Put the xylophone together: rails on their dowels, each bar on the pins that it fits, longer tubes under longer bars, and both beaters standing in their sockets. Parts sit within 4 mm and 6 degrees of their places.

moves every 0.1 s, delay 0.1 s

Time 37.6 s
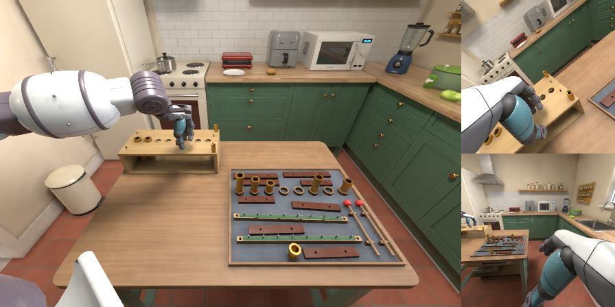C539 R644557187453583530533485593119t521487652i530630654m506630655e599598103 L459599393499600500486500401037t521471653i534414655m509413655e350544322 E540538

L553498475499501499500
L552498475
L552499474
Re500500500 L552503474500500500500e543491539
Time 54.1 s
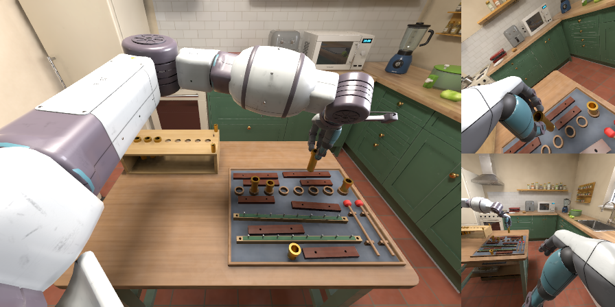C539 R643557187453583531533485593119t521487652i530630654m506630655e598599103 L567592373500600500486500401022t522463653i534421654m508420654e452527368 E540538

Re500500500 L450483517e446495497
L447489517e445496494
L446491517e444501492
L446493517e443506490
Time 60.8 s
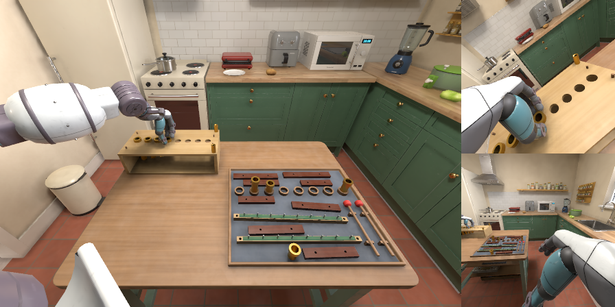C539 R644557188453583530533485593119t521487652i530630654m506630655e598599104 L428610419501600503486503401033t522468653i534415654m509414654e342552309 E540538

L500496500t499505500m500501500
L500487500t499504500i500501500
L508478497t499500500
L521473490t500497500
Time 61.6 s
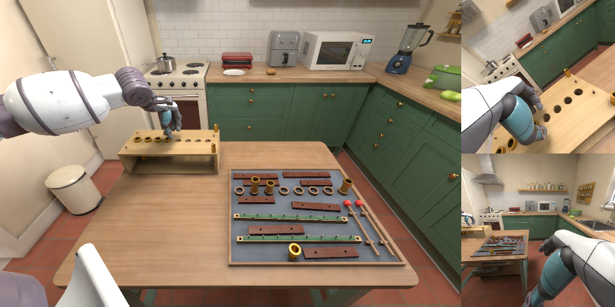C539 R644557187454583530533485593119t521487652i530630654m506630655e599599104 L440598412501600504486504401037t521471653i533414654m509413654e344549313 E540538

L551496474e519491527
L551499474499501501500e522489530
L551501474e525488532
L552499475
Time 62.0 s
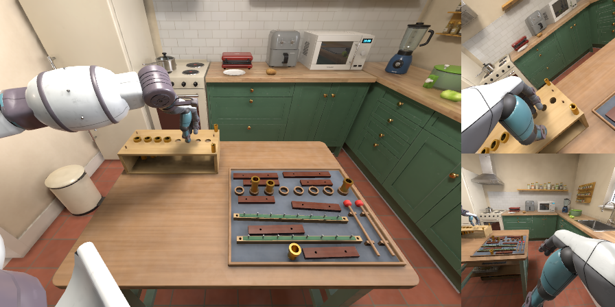C539 R644557187454583530533485593119t521487652i530630654m506630655e599598103 L463596400500600503485503401036t521471653i533414654m509413654e354545326 E540538

L552498475499500500500
L551497475
L550498474499500500500
Re500500500 L550500473e540485533
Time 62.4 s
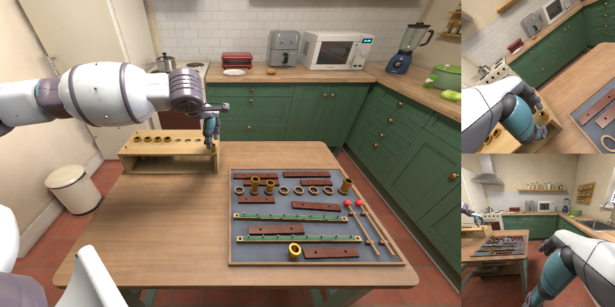C539 R643557187453583530533485593119t521487652i530630654m506630655e599598103 L482595391500600502486502401036t521471653i533414654m509413654e364541337 E540538

L550503473499500500500e544484533
L551506474e548486533
L549514475e550489530
L546521476499501500500
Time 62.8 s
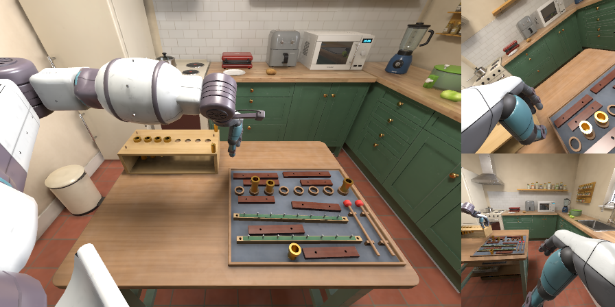C539 R644557187454583530533485593119t521487652i530630654m506630655e599598103 L505597379500600501486501401036t521471653i533414654m509413654e388534354 E540538

L538530479
L528538484499500500500
L516537491
L506527496e510506505
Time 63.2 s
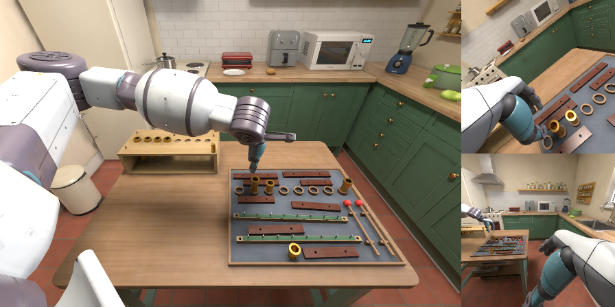C539 R643557187453583530533485593119t521487652i530630654m506630655e598598103 L518608371499600500485500401036t521471653i533414654m509413654e401535360 E540538

L501516498
L500507498
L500502499
hold
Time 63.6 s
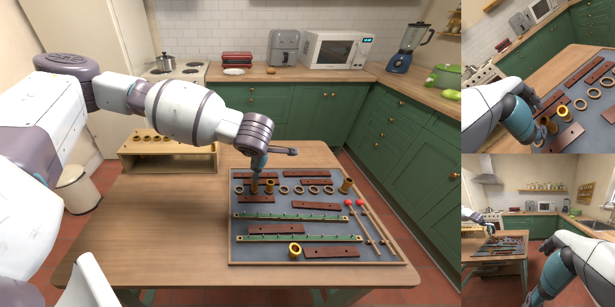C539 R643555187454583530533485593119t521487652i530630654m506630655e599597103 L520615370500600500485500401036t521471653i533414654m509414654e404536361 E540538

hold
L500501500
hold
hold
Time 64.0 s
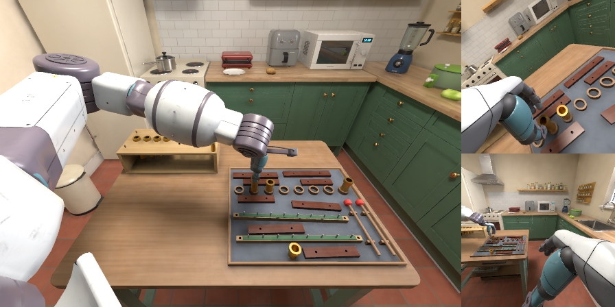C539 R643555187453583530533485593119t521487652i530630654m506630655e599598103 L520615370500600500485500401036t521471653i533414654m509414654e404536361 E540538

hold
L500508499
L500515499
L500518499
L500513500
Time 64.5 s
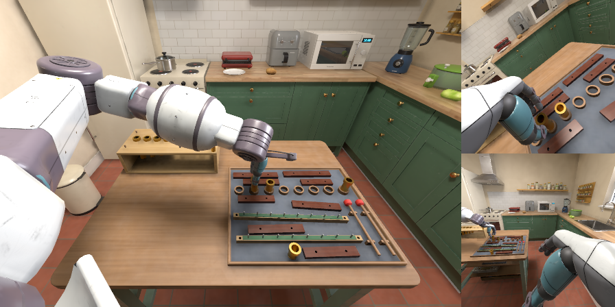C539 R643555187453583530533485593119t521487652i530630654m506630655e599598103 L520620369500600500485500401036t521471653i533414654m509414654e405538362 E540538

L499508500
hold
hold
hold
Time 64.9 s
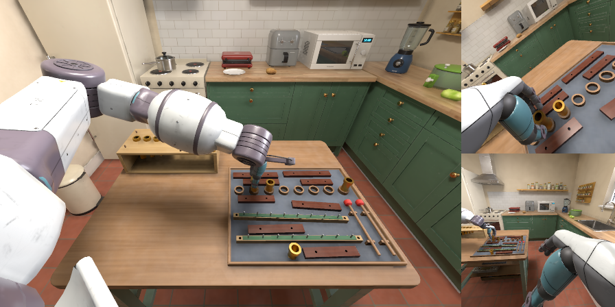C539 R643555187453583530533485593119t521487652i530630654m506630655e599598103 L519622369500600500485500401036t521471653i533414654m509414654e405539362 E540538

Lt500499500i500501500m500502500
Lt500495500i500505500m500505500
Lt500492500i500508500
Lt500496500i500505500m500505500
Lt500496500i500505500m500505500
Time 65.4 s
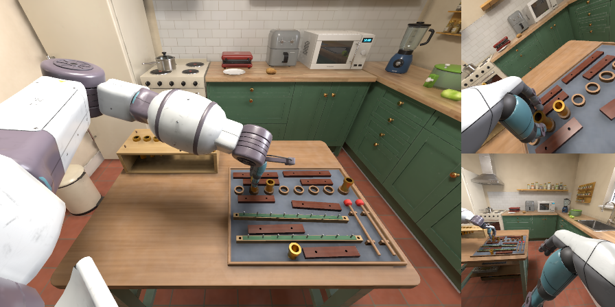C539 R643555187453583530533485593119t521487652i530630654m506630655e599598103 L519622369500600500485500401026t521466653i534419655m509418654e405539362 E540538

Lt500502500i500499500m500505500
Lt501495499i500502499m500501499
Lt501489497i499504498m500502498
Lt501491498i499504499m500500499
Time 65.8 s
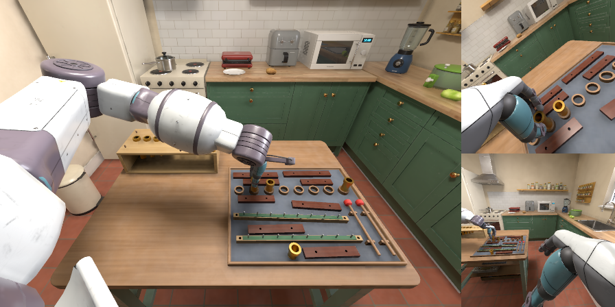C539 R643555187453583530533485593119t521487652i530630654m506630655e599598103 L519622369500600500485500401025t521466653i534420654m509421654e405539362 E540538

Lt501492498i499505499m499502499
L500497500t501492498m499503499
L501490499t501491498i499506499m500504499
L501481499e499492499
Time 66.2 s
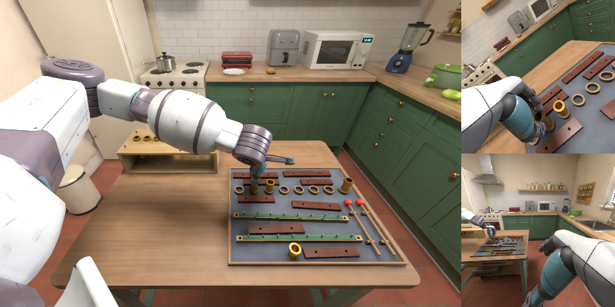C539 R643555187453583530533485593119t521487652i530630654m506630655e599598103 L519621369500600500485500401023t521464653i534420655m509420654e405539362 E540538

L499468500t501491498i499507498e494487497
L497457501e490483496
L492451503t501489498m500504499e484484494
L486450507t501488497i499507498e479488490
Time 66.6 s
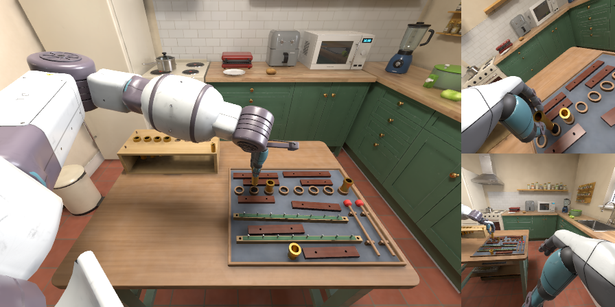C539 R643556187453583530533485593119t521487652i530630654m506630655e599598103 L518605369500600500485500401023t521464653i534421654m509421654e401533360 E540538

Re500499500 L480450514t502487497m500505498e471488486
L472458518e465493483
L464466523e461502480
L460472527e458508477
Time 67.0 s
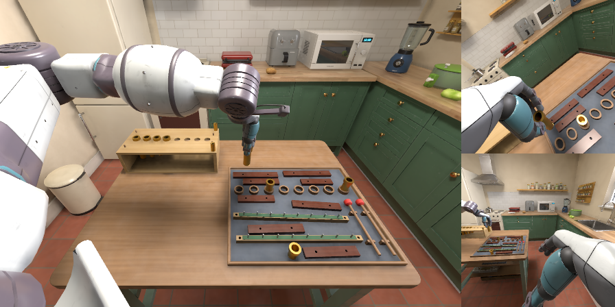C539 R643555187453583530533485593119t521487652i530630654m506630655e599597103 L509588375500600500485500401022t521464653i534421654m509421654e391529355 E540538

R500499500500499500500 L456483529e459510475
R500502500 L454493528e459514473
L455494528
L455497527
